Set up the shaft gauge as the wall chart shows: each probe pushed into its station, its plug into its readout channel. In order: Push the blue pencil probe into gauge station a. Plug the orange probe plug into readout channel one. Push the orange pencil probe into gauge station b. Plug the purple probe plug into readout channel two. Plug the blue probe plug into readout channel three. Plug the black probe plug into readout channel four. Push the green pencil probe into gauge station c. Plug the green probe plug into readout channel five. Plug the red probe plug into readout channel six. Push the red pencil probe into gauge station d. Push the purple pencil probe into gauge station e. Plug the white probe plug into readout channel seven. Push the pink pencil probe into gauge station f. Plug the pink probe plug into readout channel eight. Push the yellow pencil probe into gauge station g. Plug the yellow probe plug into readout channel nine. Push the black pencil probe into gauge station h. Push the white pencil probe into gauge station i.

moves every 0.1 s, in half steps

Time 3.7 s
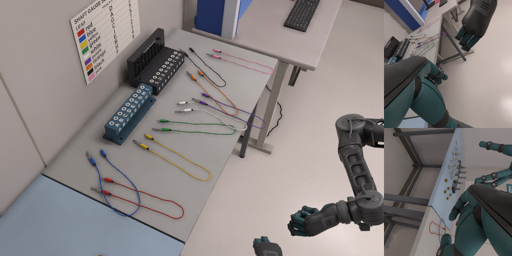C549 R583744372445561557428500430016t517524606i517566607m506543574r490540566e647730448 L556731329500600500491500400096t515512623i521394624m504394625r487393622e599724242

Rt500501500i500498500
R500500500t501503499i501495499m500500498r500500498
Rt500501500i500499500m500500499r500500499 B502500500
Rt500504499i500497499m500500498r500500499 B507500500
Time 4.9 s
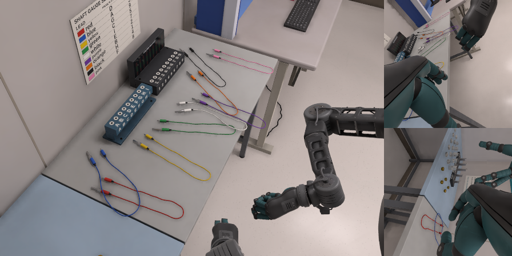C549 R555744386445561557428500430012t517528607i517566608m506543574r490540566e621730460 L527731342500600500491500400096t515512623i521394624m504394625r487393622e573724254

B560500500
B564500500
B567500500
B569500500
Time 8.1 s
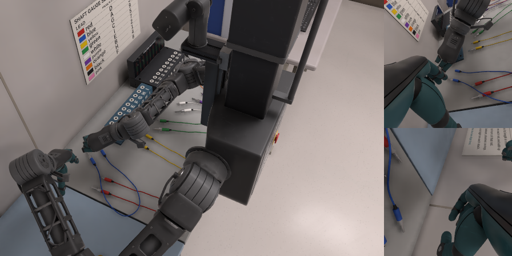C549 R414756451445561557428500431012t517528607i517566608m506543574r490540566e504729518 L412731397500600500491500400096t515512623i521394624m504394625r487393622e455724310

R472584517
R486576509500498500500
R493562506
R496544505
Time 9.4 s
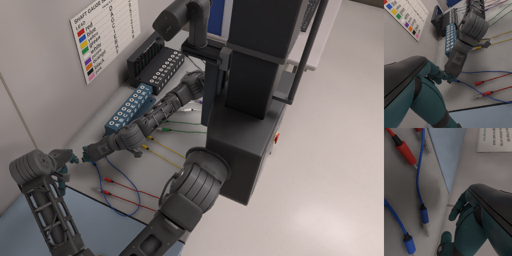C549 R410775454445562557428500430012t517528607i517566608m506543574r490540566e510740514 L412731397500600500491500400096t515512623i521394624m504394625r487393622e454724310

hold
hold
R494508500500506500500
R490516498500512500500t500499500i500501500
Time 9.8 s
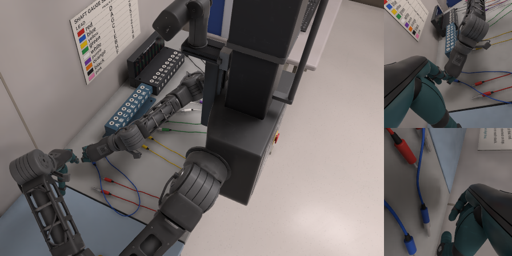C549 R409776454447562558426500433012t517528607i517566608m506543574r490540566e510741513 L412731397500600500491500400096t515512623i521394624m504394625r487393622e454724310

R485522494499518502500
R483526493499520502500t500499500
R485530494500518500500
R488528497500514500500
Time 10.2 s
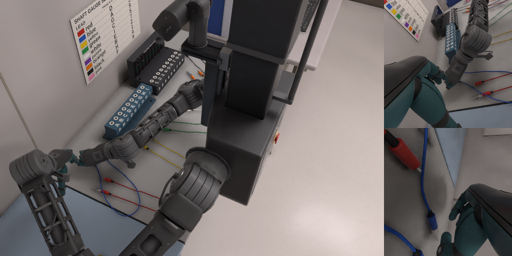C549 R406782453455562565418500443013t517527607i517567608m506543574r490540566e508744504 L412731397500600500491500400096t515512623i521394624m504394625r487393622e454724310

R492528499500508500500
R496524500
R498514499
hold
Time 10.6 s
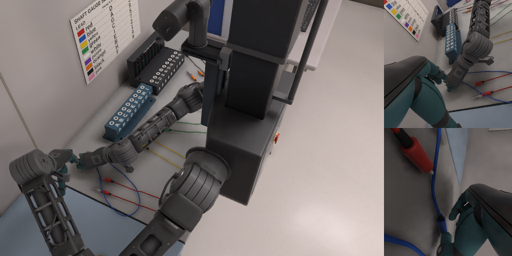C549 R405786453457562566416500445013t517527607i517567608m506543574r490540566e507746501 L412731397500600500491500400096t515512623i521394624m504394625r487393622e454724310

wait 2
R502502501
R500506500
R500508500
R500508500
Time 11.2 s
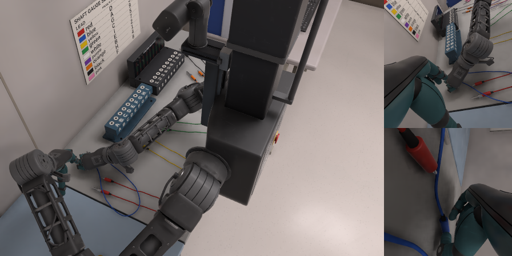C549 R405787453457562566416500445013t517527607i517567608m506543574r490540566e508746501 L412731397500600500491500400096t515512623i521394624m504394625r487393622e454724310

R500508500
R500508500
R500500500
Rt501499500
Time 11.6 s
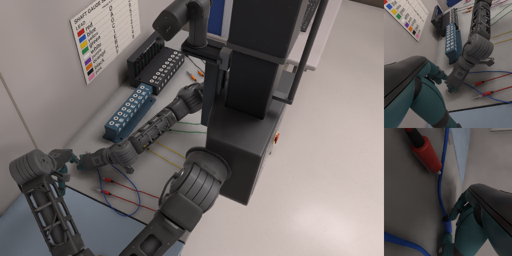C549 R405788453457562566416500445013t517527606i517567608m506543574r490540566e508746501 L412731397500600500491500400096t515512623i521394624m504394625r487393622e454724310

hold
hold
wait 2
R505498498t500501500i500499500
R510498497t500503499i500497499m500500499r500500499
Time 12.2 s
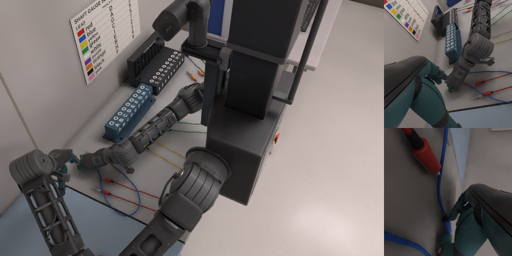C549 R406788453457562566417500445013t517526606i517567608m506543574r490540566e508746501 L412731397500600500491500400096t515512623i521394624m504394625r487393622e454724310

R507502499t501506499i501494498m500500497r500500497
R503506499t500501500i500499500m500500501r500500501
Ri500502501
Rr500500502
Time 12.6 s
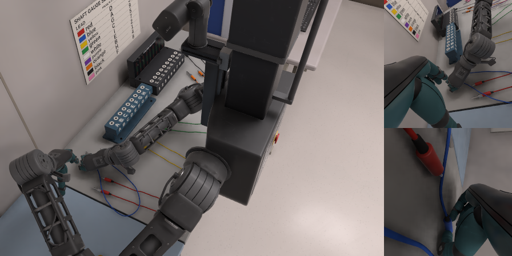C549 R407788453457561566417500445010t517529606i518565607m506543574r490540566e508747501 L412731397500600500491500400096t515512623i521394624m504394625r487393622e454724310

Rt501503501i501496501
hold
Rt500504500i500495500
Rt500503500i500495500
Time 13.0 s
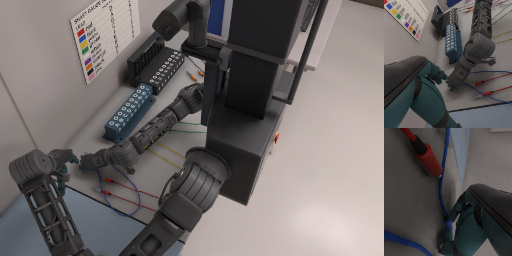C549 R406788453456562566417500445005t517532606i518561608m506543574r490540566e508747501 L412731397500600500491500400096t515512623i521394624m504394625r487393622e454724310

R501504503t500503500i500495500
Ri501495500
Rt501500499i501497499
Rt502506496i502492495m500500497r500500498
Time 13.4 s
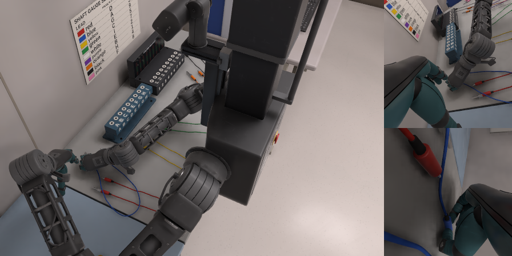C549 R406788453456562566417500445002t517533606i519558608m506543574r490540566e508747501 L412731397500600500491500400096t515512623i521394624m504394625r487393622e454724310

Rt502513493i503487492r500500497
Rt502514492i503486491m500500497r500500497
R502504501t501515492i502485491m500500497r500500497
R502492501m500500497r500500497
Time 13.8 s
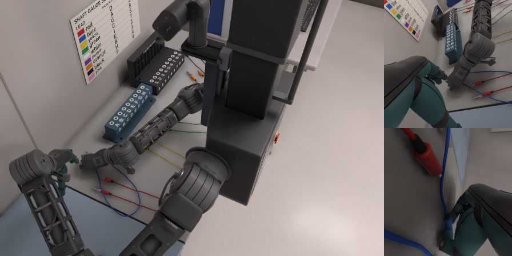C549 R406788453457562566417500445001t518534606i518558608m506543570r490540562e508747501 L412731397500600500491500400096t515512623i521394624m504394625r487393622e454724310

R500474504m500500497r500500497
R498450506t501514493i503486492m500500497r500500497
R499434504498500499500t501509496i502490495m500500497r500501497
R506426500494504500500t500507497i501492496m500500497r500501497
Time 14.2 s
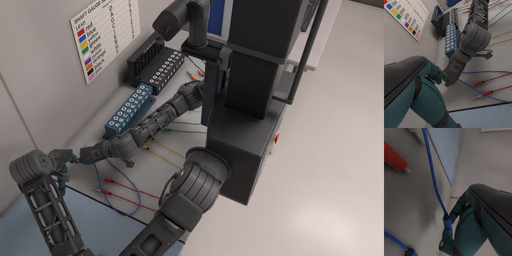C549 R407776454457562565416499445001t518534606i518558608m507543566r490541558e507745503 L412731397500600500491500400096t515512623i521394624m504394625r487393622e454724310

R515428495487508499500m500500497e493486512
R525442491477512497500m500501498r500501498
R530454488468514498500m500501498
R534464485467516497500
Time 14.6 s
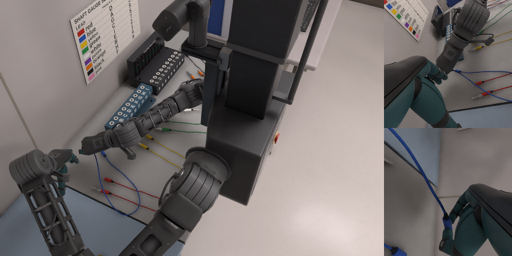C549 R412765451463574556412491454002t517534606i518558608m507544563r490542556e508744505 L412731397500600500491500400096t515512623i521394624m504394625r487393622e454724310

R534466485467518497500
R533464487467516497500
R533464492468516498500
R535464499468516498500
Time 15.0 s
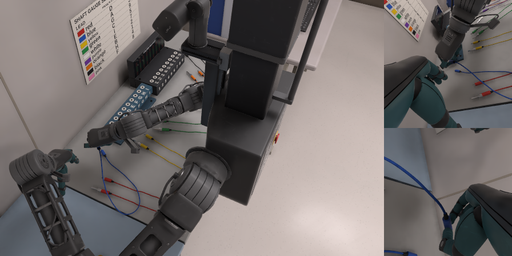C549 R420757448470587539407482469002t517534606i518558608m507544563r490542556e511748503 L412731397500600500491500400096t515512623i521394624m504394625r487393622e454724310

R535466505467516497500
R535468516467516496500
R533470526467516496500
R527472535467516497500
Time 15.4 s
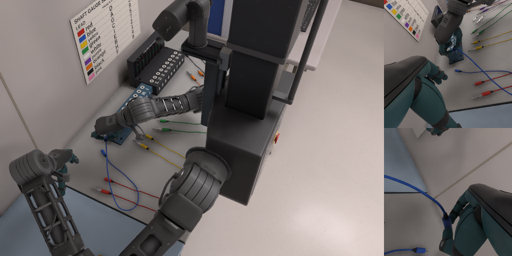C549 R428751451476595519403479485002t517534606i518558608m507544563r490542556e517752504 L412731397500600500491500400096t515512623i521394624m504394625r487393622e454724310

R524478542467516497500e533512520
R521482545467516497500
R519484549467516497500
R517486550467516496500
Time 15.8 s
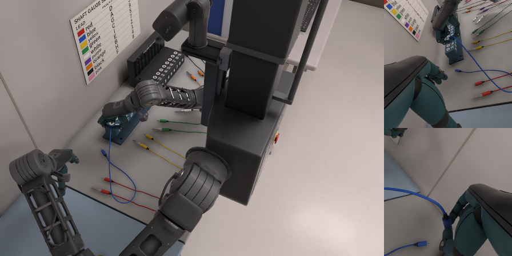C549 R433747461479598497402479503002t517534606i518558608m507544563r490542556e525755508 L412731397500600500491500400096t515512623i521394624m504394625r487393622e454724310

R517486550469516496500
R517486550468516498500
R517488550467518497500
R514488551467516497500
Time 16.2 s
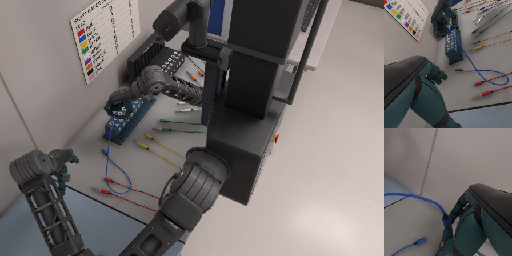C549 R436744471479594475403483520002t517534606i518558608m507544563r490542556e534758510 L412731397500600500491500400096t515512623i521394624m504394625r487393622e454724310

R507490552467516497500
R493494551467516497500
R480500546467516496500
R467506534469516496500
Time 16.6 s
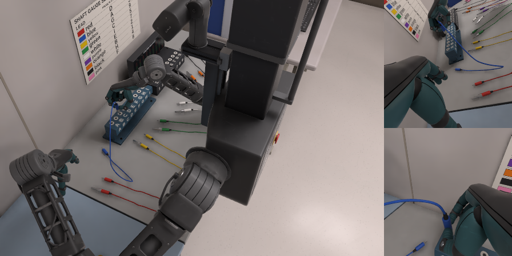C549 R434742481477586455406493535002t517534606i518558608m507544563r490542556e538760509 L412731397500600500491500400096t515512623i521394624m504394625r487393622e454724310

R459514522470516499500
R457526515477512499500
R461536510483508500500
R471538508
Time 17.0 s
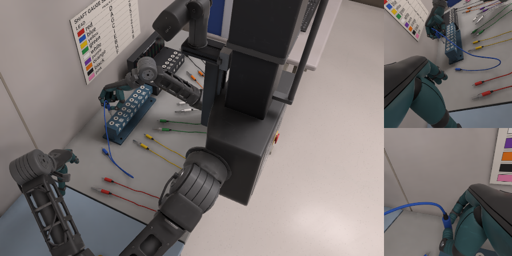C549 R426747483473578443409499542002t517534606i518558608m507544563r490542556e536762504 L412731397500600500491500400096t515512623i521394624m504394625r487393622e454724310

R481536503498502499500t501506497i502492495m500501500r500501500
R491522501
hold
hold
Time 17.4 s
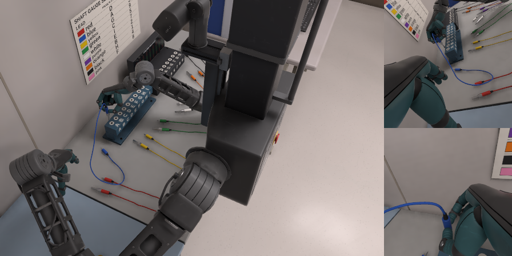C549 R423752484473578443410500543002t518534606i519557608m507545563r490543556e537762503 L412731397500600500491500400096t515512623i521394624m504394625r487393622e454724310

hold
hold
hold
hold
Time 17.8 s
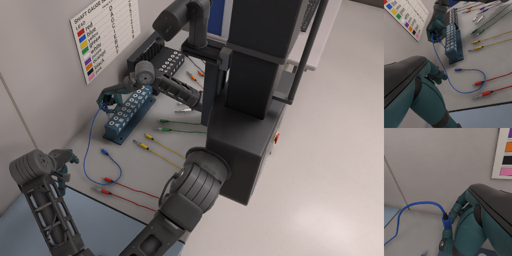C549 R424752484473578443410500543002t518534606i519557608m507545563r490543556e537762503 L412731397500600500491500400096t515512623i521394624m504394625r487393622e454724310

hold
hold
hold
hold
